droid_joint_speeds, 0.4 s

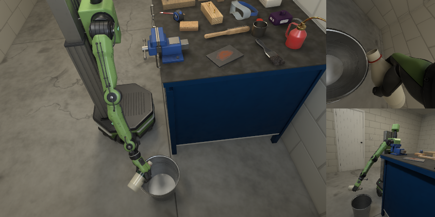R joints -5 42 20 0 38, 172 -699 393, -25 -33 -91, 80 -60 0, 46, tips 16 13 124, 21 72 125, 4 77 125, -12 80 121. Torso joints 498. Camera 346 -1205 1644, -1 62 -78, 99 -9 -8

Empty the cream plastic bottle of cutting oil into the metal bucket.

[0.12, 0.05, -0.04, 0.03, -0.73, 0.68, 0.000, 0.000, 0.000, 0.000, 0.000, 0.000, 0.000, 0.000, 0.000, 0.000, 0.000, 0.000, 0.000]
